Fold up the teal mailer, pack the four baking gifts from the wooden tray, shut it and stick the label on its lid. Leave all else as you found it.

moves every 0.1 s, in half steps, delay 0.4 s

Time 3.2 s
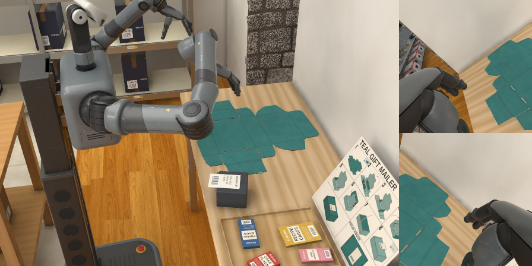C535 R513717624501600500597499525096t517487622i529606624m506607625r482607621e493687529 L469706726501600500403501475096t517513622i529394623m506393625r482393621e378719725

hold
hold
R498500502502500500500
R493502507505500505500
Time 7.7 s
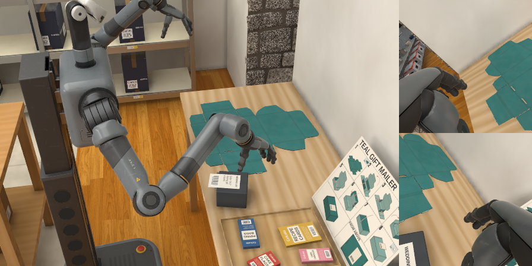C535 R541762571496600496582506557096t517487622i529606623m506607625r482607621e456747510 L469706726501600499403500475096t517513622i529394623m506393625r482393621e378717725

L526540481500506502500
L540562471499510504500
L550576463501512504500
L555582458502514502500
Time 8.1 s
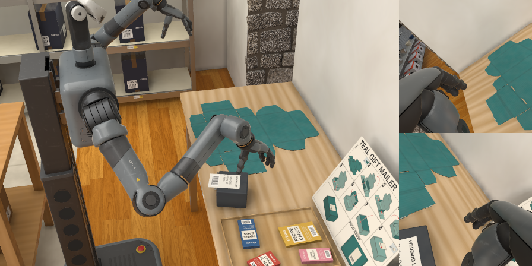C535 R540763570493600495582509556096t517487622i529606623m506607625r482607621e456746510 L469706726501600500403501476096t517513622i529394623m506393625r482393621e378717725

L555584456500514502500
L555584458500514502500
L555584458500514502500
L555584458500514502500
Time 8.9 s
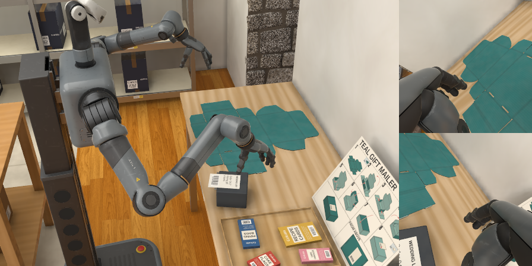C535 R540763570493600495582508556096t517487622i529606623m506607625r482607621e456746510 L490738709495600500400495494096t517513622i529394623m506393625r482393621e384719725

L543566466500512502500
L527540479
L512516490
L503506496
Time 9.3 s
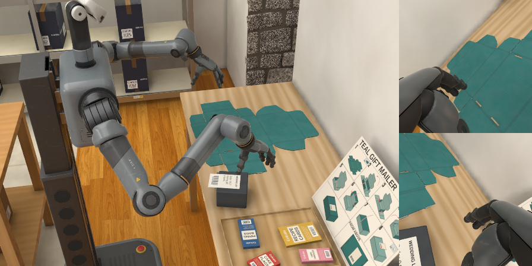C535 R540763570493600495582508556096t517487622i529606623m506607625r482607621e456746510 L502756700492600501400492505096t517513622i529394623m506393625r482393621e395724724

hold
L500500500
hold
L500498500500502500500
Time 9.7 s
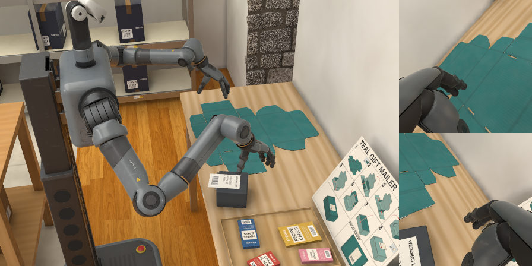C535 R540763570493600495582509556096t517487622i529606623m506607625r482607621e456746510 L507763696491600501401491509096t517513622i529394623m506393625r482393621e401728722

Le503526486
L500500500e506550471
Le509558463
Le512554460
L498502498e512552458
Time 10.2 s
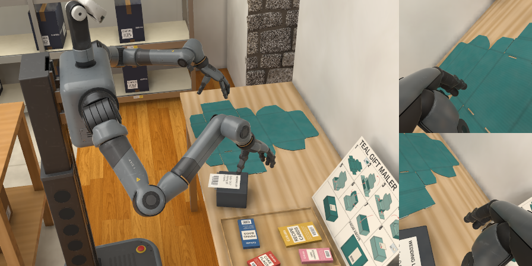C535 R540763570493600495582508556096t517487622i529606623m506607625r482607621e456746510 L507763696491600501401491510096t517513622i529394623m506393625r482393621e401728721

Le510536467
hold
hold
hold
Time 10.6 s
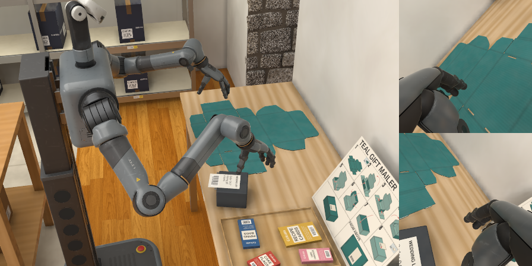C535 R540763570493600495582508556096t517487622i529606623m506607625r482607621e456746510 L507763696492600501401492510096t517513622i529394623m506393625r482393621e403740714

B500500498
B502500493
B503500485
L502500500 B505500477
L502500498 B506500470
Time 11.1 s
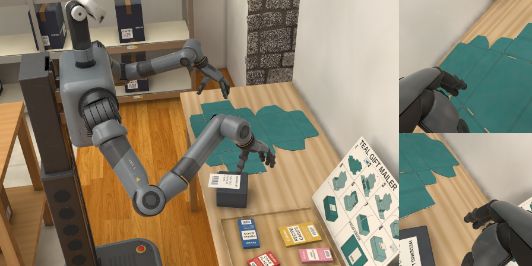C535 R540763570493600495582508556096t517487622i529606623m506607625r482607621e456746510 L507763696492600501401492510096t517513622i529394623m506393625r482393621e404744710

R500500498 B508500463
B510500457
R498500498 L500500498 B511500451
B512499445
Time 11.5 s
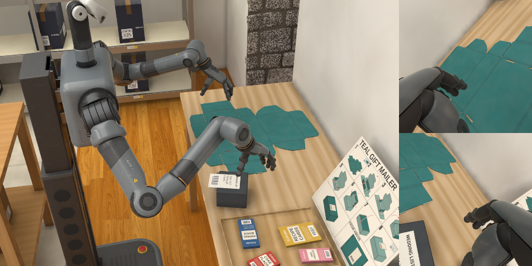C535 R540763565493600495584509553096t517487622i529606623m506607625r482607621e454746508 L512763692492600501401492513096t517513622i529394623m506393625r482393621e409744710

R500500498 B513499439
B514499435
R500500498 L500500498 B515499431
L500500498 B517499426
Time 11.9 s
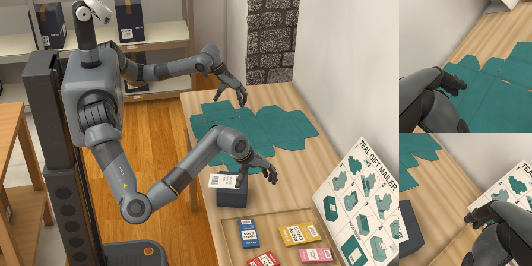C535 R538763547493600496590508543096t517487622i529606623m506607625r482607621e446746501 L527763676492600502404492525096t517513622i529394623m506393625r482393621e427744707

R498500498 B517499423
B518499420
B518498417
B519498415
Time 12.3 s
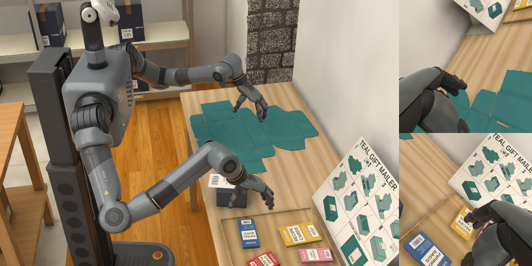C535 R532763520492600498597508524096t517487622i529606623m506607625r482607621e432746493 L545763649493600504410492544096t517513622i529394623m506393625r482393621e453744699

B519498415
B519498417
B518498416
B518498417
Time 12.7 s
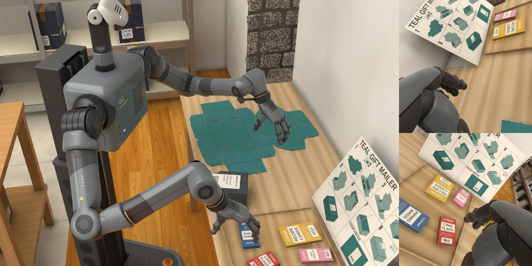C535 R517763489491600500600509501096t517487622i529606623m506607625r482607621e413746487 L560763612494600506423491563096t517513622i529394623m506393625r482393621e483744682

L498498500 B518498418
B518498421
B517498424
B516498428
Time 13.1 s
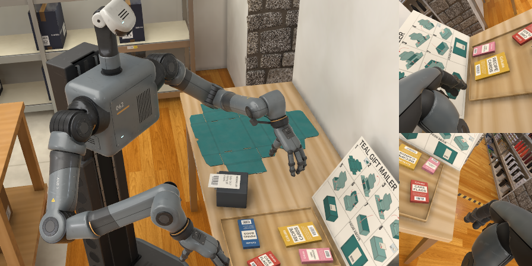C535 R493763461492600502597509476096t517487622i529606623m506607625r482607621e392746485 L566763569495600507442491581096t517513622i529394623m506393625r482393621e509744656

B515498432
B515499436
R500500500 B513499442
R502500500 B512499446
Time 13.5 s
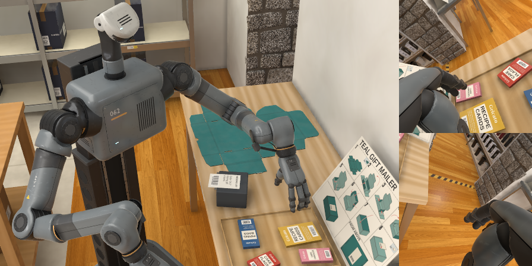C535 R464763441492600504588509453096t517487622i529606623m506607625r482607621e372746489 L562763527497600508463491593096t517513622i529394623m506393625r482393621e527744626

L502500502 B510499450
B509499457
B508499464
B507499471
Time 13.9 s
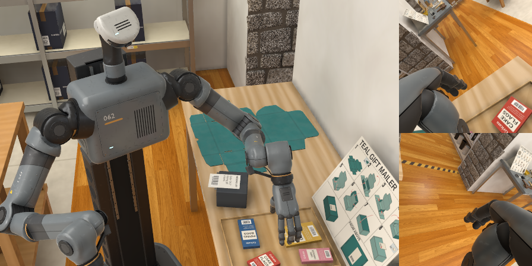C535 R438763430493600505577508437096t517487622i529606623m506607625r482607621e358746495 L551763496499600509482491598096t517513622i529394623m506393625r482393621e536744599

R502500500 L502500502 B505499477
R504500501 B503499484
L501498504 B501499491
R502498502 B498499498
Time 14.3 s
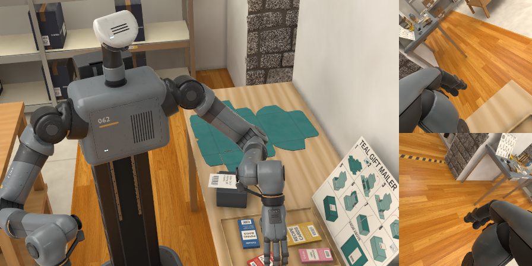C535 R420763426494600506568508427096t517487622i529606623m506607625r482607621e348746501 L540763476500600509495491600096t517513622i529394623m506393625r482393621e539744581

L502500502 B490499505
B479499512
R499496506500500500500 B467499516
B457499518
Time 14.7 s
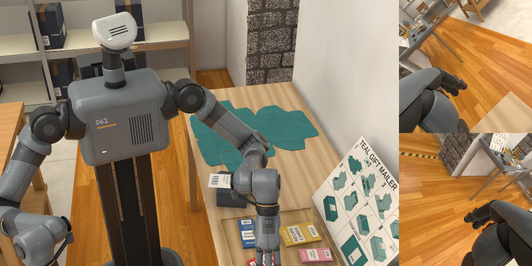C535 R413763425494600506564509424096t517487622i529606623m506607625r482607621e345746503 L535763469500600509500491600096t517513622i529394623m506393625r482393621e540744574

B449499522
R497496504 B443498528
R502500500 L500498502 B438498533
B435498535
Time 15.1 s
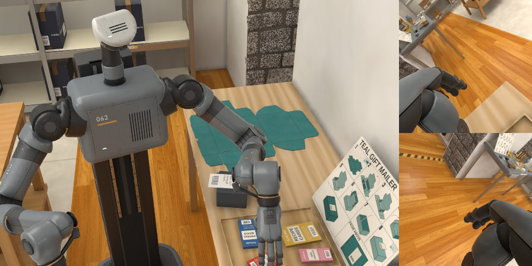C535 R418764431494600507567509427096t517487622i529606623m506607625r482607621e346746507 L538764481500600509496491600096t517513622i529394623m506393625r482393621e537744587

B433498535
B434498535
B437499534
B442499531
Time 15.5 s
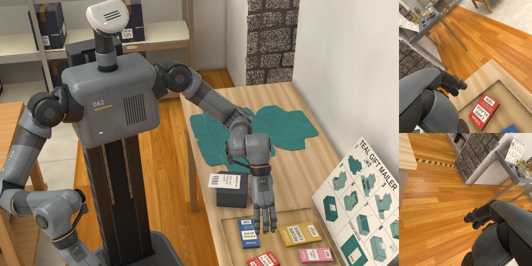C535 R421763454493600506574509433096t517487622i529606623m506607625r482607621e343746522 L536763515499600509487491599096t517513622i529394623m506393625r482393621e526744619

B449499528
B457500524
R501502496 B466500518
L501502494 B477500512
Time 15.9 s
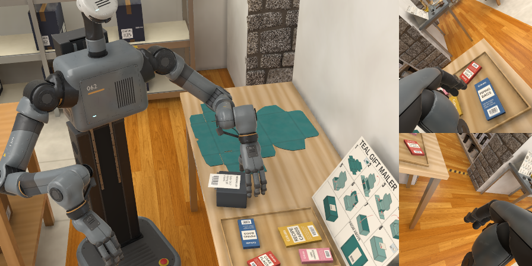C535 R424763481493600505581509442096t517487622i529606623m506607625r482607621e339746539 L531763554498600508476492597096t517513622i529394623m506393625r482393621e509744656

B489500507
B497500504
R503504494 L503504494 B500500511
B499500522
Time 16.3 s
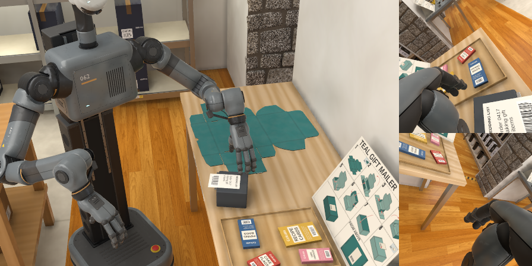C535 R423763499493600504585508448096t517487622i529606623m506607625r482607621e334746551 L525763580498600508469492595096t517513622i529394623m506393625r482393621e496744680

B497500534
R501496506 L500498508 B495500542
B495500549
R502500500 B494500556
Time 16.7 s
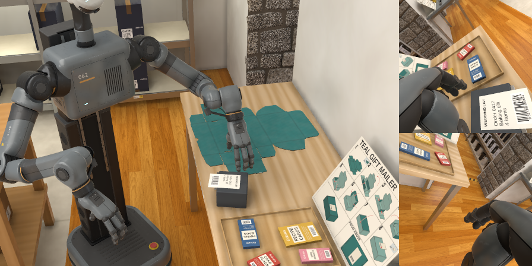C535 R424763501492600504586509449096t517487622i529606623m506607625r482607621e334746552 L524763583498600508467491594096t517513622i529394623m506393625r482393621e494744684

B493500562
L500500502 B493500568
R499498504 B493500573
B492500577
